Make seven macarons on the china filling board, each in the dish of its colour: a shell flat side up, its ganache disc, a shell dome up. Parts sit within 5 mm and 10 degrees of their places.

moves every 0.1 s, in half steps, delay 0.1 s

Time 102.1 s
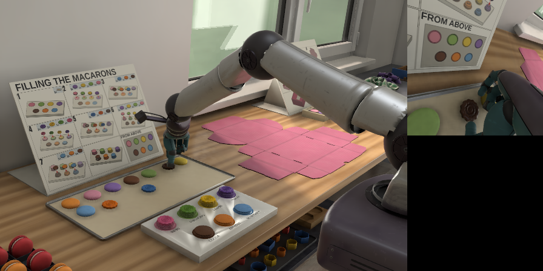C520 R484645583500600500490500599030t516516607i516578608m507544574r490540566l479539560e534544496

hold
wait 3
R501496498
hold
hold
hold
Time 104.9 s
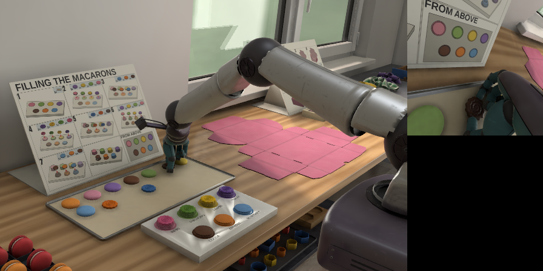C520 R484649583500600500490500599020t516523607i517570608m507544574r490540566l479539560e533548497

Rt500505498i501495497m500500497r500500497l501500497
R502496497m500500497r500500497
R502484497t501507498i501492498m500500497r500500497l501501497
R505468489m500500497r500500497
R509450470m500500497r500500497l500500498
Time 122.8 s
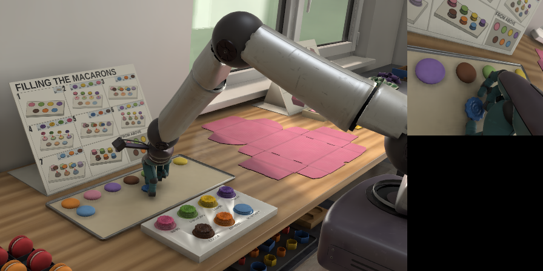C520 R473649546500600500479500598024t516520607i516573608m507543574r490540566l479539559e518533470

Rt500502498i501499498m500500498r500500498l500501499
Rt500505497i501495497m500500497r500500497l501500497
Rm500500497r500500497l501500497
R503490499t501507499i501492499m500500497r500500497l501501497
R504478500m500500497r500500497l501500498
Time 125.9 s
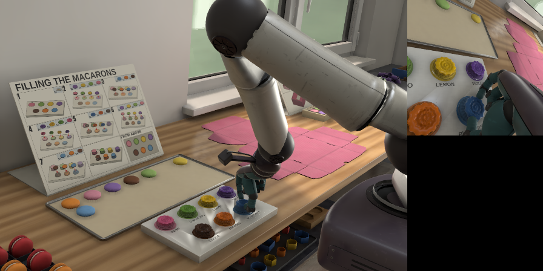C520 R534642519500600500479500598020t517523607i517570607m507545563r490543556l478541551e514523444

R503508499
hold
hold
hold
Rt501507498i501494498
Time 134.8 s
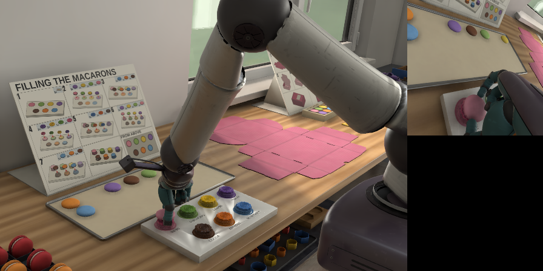C520 R488640495500600500490500599025t516520607i516574608m507544566r490542559l478541553e518517422

R503508499r500500501
hold
hold
hold
Rt500502500
Rt500501500i500499500
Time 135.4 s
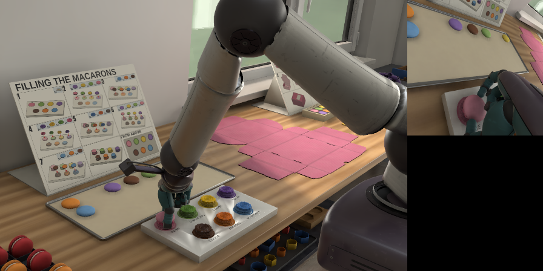C520 R488642495500600500490500600025t516520607i516574608m507544567r490542560l478541554e517519421

Rt500499500i500501500
Rt499497500i500503500
Rt499496502i499504500
hold
Rt500498501i499502501m500499503r500499503l500499502
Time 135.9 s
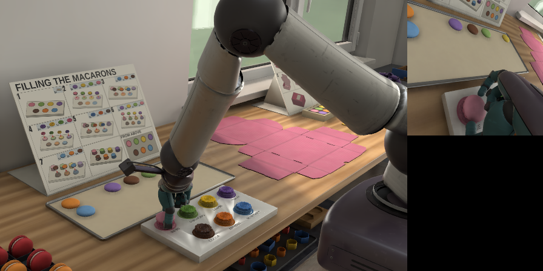C520 R488642495500600500490500600030t515516608i516578608m507544567r490542560l478541554e517519421

Ri500501501m500499505r500499504l500499504
Rm500500505r500499504
R503488502m500500504r500499503l501499503
R504474505l501500502
R498460522499502502500r500500502
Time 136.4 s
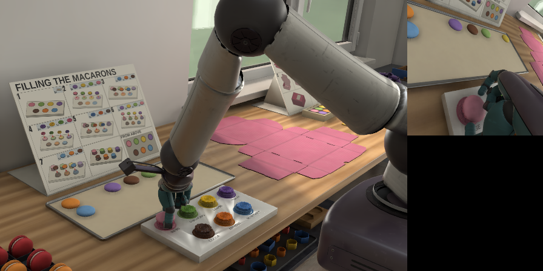C520 R488641495500600500490500599032t515515608i516579609m507543573r490540565l479539558e517519421

R491454544m500500501l500500501
R484460575500504500500
R480470601500504500500
R476482617502504501500
R475490623502504501500
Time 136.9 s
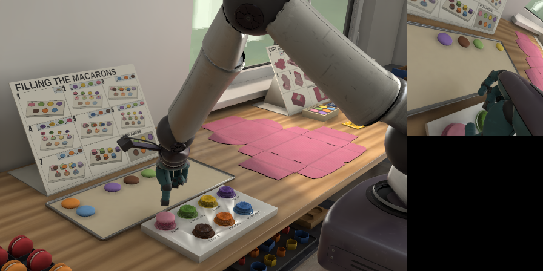C520 R484633511500600500493500600032t515515608i516579609m507543574r490541566l479539560e520513437

R475494623500504500500
R474496625500504500500
R474498625499504502500
R474500625501504503500
R475502623502504501500
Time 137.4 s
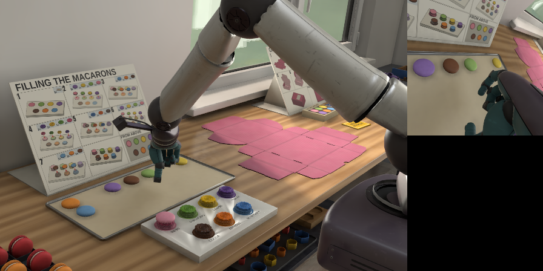C520 R478633535500600500495500600032t515515608i516579609m507543574r490541566l479539560e520518455

R477506624502504501500
R475514623e517572602
R477522620501504503500
R483538600
R489550571502504501500
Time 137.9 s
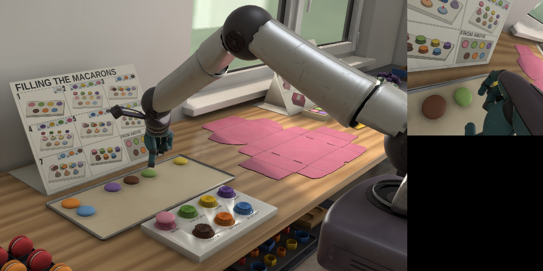C520 R473636562500600500498500600032t515515608i516579609m507543574r490541566l479539560e523531477

R493554538500504500500
R495544516
R500528504
hold
hold
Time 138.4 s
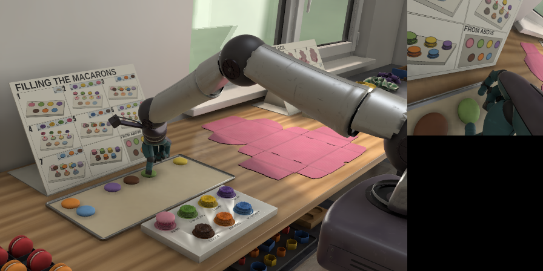C520 R471645569500600500500500600032t515515608i516579609m507543574r490541566l479539560e523545485

hold
R501500498
R501502498
R499506497
R499510497
R499512497
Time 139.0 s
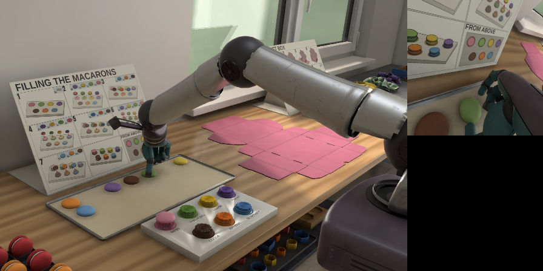C520 R471646569500600500500500600032t515515608i516579609m507543574r490541566l479539560e523546485

R501512498
R503512499
R503510499
R503510499
hold
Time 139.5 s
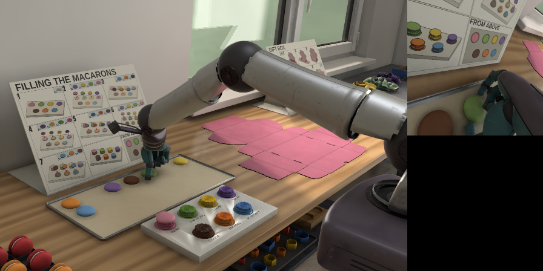C520 R471649569500600500500500600032t515515608i516579609m507543574r490541566l479539560e522548485

hold
Rt501503499i501496499
Rt502509499i501494500
Rt500503500i500497500m500500499r500500499l500500499
Rt500504499i500496499m500500497r500500497l501500497
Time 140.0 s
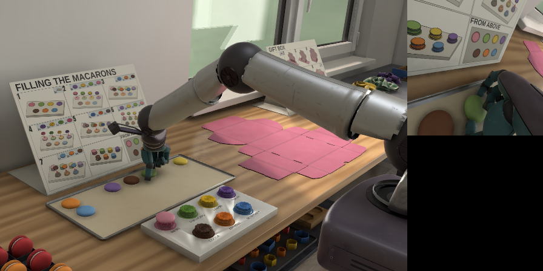C520 R471649569500600500500500600025t516520607i517575608m507543574r490541566l479539560e522549485

Ri500496499
Rm500500497r500500497l501500497
Rm500500497r499500497l500500498
Rt501503499m500500497l500500498
Rm500500497r500500497l500501498
R501492498
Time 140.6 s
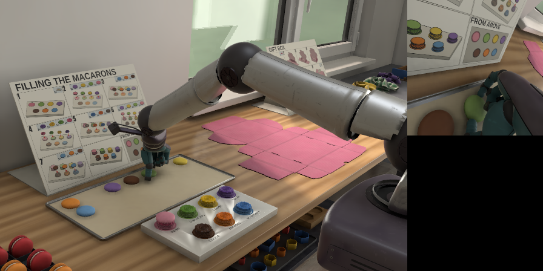C520 R471649569500600500500500600024t516520607i516574607m507544569r490540561l479539555e522549485

R502480497m500501498r500501498
R506458490m500501498l500501499
R514440478
R526438450502498501500
R540448421
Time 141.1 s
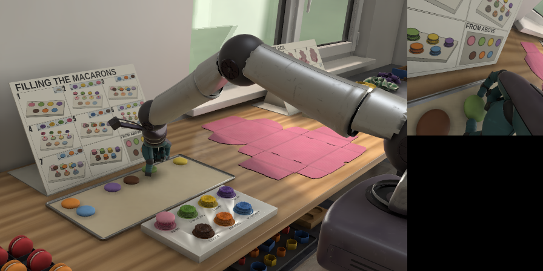C520 R471644567500600500500500600025t517520606i516574608m507545566r490541559l478541553e522543483

R551464400500498500500
R557476389
R560486389
R560490389498498499500
R560494389
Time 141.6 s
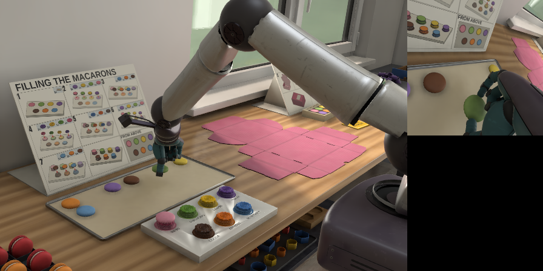C520 R482636545499600501499499600025t517520606i516574608m507545565r490541559l478541553e520522462

R558498388
R557502385
R556504387500498500500
R553504396
R547504414
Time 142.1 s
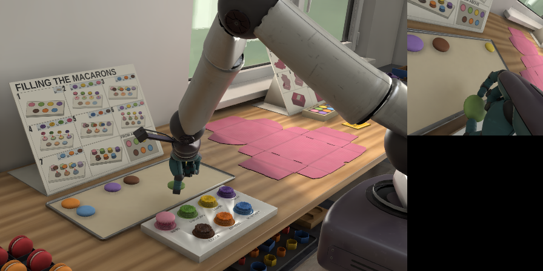C520 R494636521499600500497500600025t517520606i516574608m507545565r490541559l478541553e518516439

R536510438
R524516461
R513514480
Rt499503500i501496499r500501499
hold
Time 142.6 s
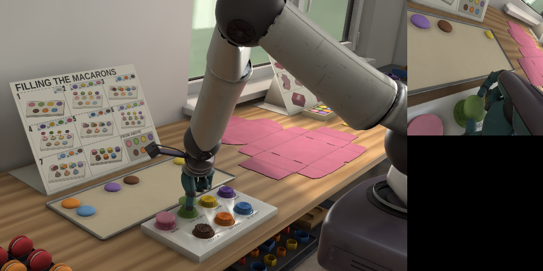C520 R500639510499600500497500600025t517520606i516574608m507545565r490541559l478541553e517517430

hold
hold
R503502502i500497499
R503506502t500503499r500500501
R502510504m500500501
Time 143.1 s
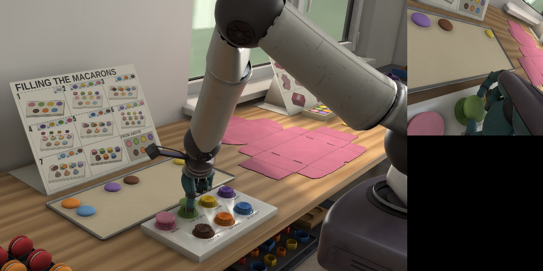C520 R500639509500600500497500600025t516520607i517574608m507545565r490542558l478541553e517517430

R501512503t500502499l500500501
R501510503
R502508501
Rr500500501
hold
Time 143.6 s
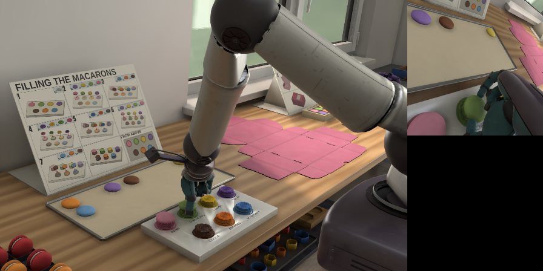C520 R500641510500600500497500600025t516520606i516574608m507545566r490542559l478541554e516520430

hold
Rt500502500i500498499m500500501
Rt500501500i500499500
Rt500499500i500501500m500500499
Rt499497500i500503500m500500499
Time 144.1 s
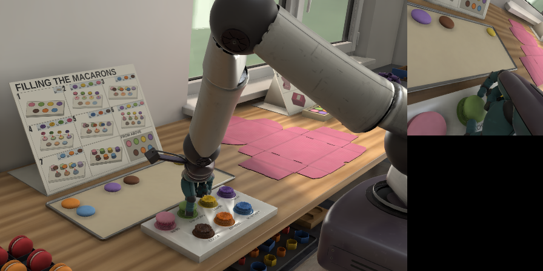C520 R500642510500600500497500600025t516519607i516575608m507545567r490542560l478541554e516520430

Rt499496502i499504500
hold
Rt500498501i499502501m500499504r500500502l500499502
Ri500501501m500499505l501498503
Rm500500506
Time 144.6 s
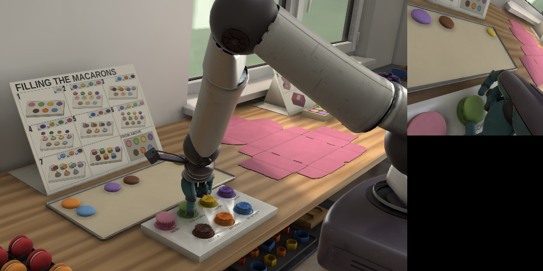C520 R500642510500600500497500600031t515515608i516579608m507544569r490542561l478540556e516520430

R503486502m500500504r500500502l501499503
R501472506l500500502
R500458526m500500502r500500502
R498454553500498500500r500500502l500500501e529458560
R496462589l500500501
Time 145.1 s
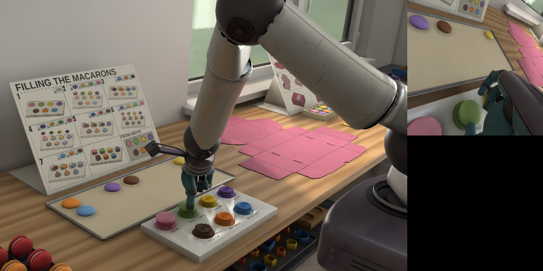C520 R500637512500600500497500600032t515515608i516579609m507544574r490542564l479539558e518517432

R492472615r500499501
R490482633
R487488638r500499501
R491492640
R491494640
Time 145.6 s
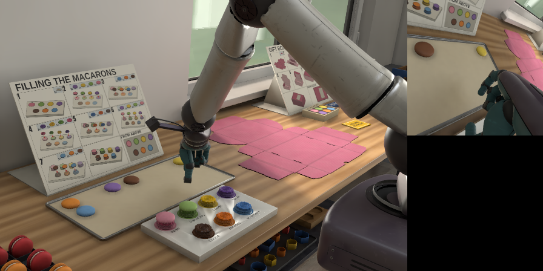C520 R497632538500600500496500600032t515515608i516579609m507544574r490541566l478539559e523513455

R491496640
R491498640502498501500
R492502638
R490504637
R488512636
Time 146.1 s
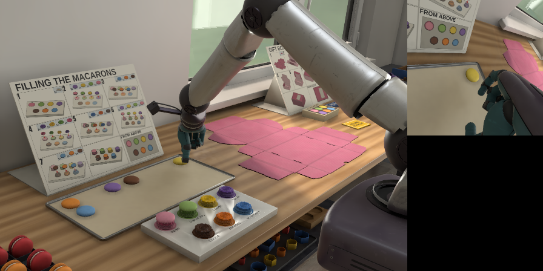C520 R494633571500600500496500600032t515515608i516579609m507544574r490540566l479539559e533524485

R489522632
R492538611
R496552582499498502500
R496556547
R498550522
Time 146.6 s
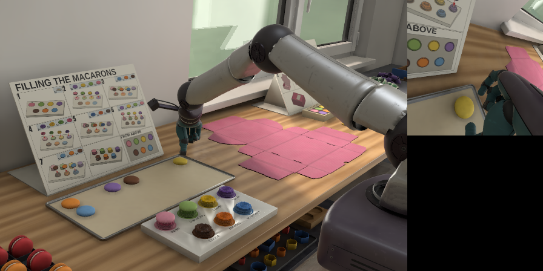C520 R492640592500600499495501600032t515515608i516579609m507544574r490540566l479539559e539541499

R499532506
hold
hold
hold
hold
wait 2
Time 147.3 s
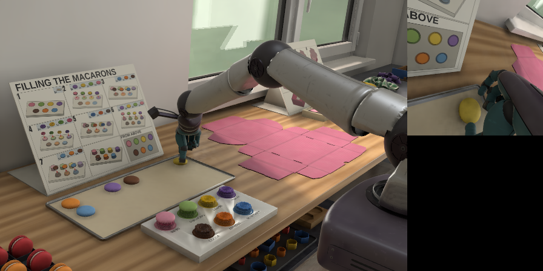C520 R492645594500600500495500600032t515515608i516579609m507544574r490540566l479539559e539550502

R500498496
hold
hold
R501496498
hold
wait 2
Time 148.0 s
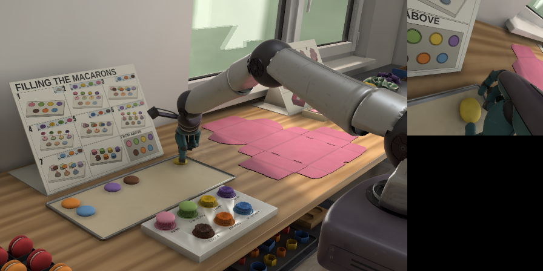C520 R492645594500600500495500600032t515515608i516579609m507544574r490540566l479539559e539549502

R503502499
R503506499
R502510501
R502510501
R500510500
R501510498
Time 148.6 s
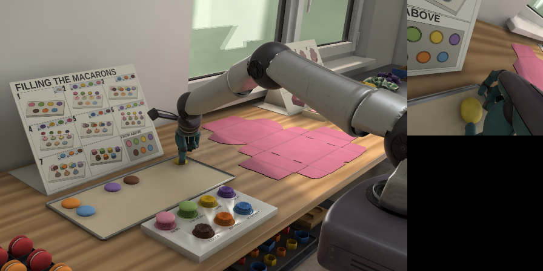C520 R492647594500600500495500600032t515515608i516579609m507544574r490540566l479539559e539551502

R502510497
R503508499
R503508499
R501506498
R501504498
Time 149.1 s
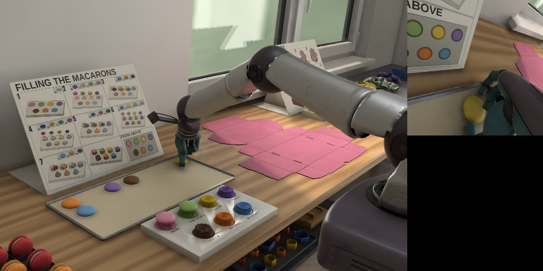C520 R492649594500600500495500600032t515515608i516579609m507544574r490540566l479539559e539553502

Rt501500500
hold
hold
Rt502508498i501491499
Rt500502500i500498500
Rt500503499i500497499m500500497r500500498l500501498
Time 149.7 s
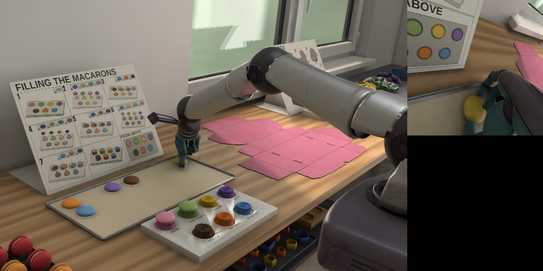C520 R492649594500600500495500600026t516519607i516575608m507544574r490540566l479539559e539553502

Rt500503499i500497499r500500497l501500497
Rm500500497l501501497
Rm500500497r500500497l501501498
Rt500503499m500500497r500500497l500500498
Rm500500497l500500498
R502494497m500500497r500501497l500500498
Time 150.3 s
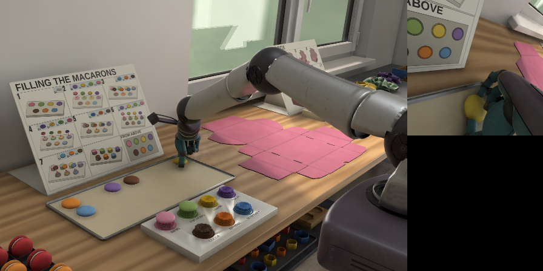C520 R492649594500600500495500600024t516520606i516574607m507544569r490540561l479540555e539553502

R502484497m500500497
R503466492
R507446478e501438487
R514436455500502500500e496408472
R522442419e485386448
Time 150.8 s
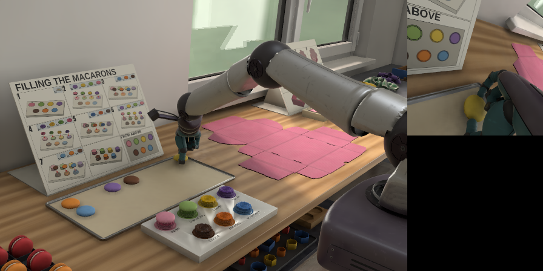C520 R493644592500600500495500600024t516520606i516574607m507544566r490541559l479540553e539544500

R530456391e474384428
R537472372501502498500e467396413
R540484367e463412404
R541490366e457430398
R540494367498502499500
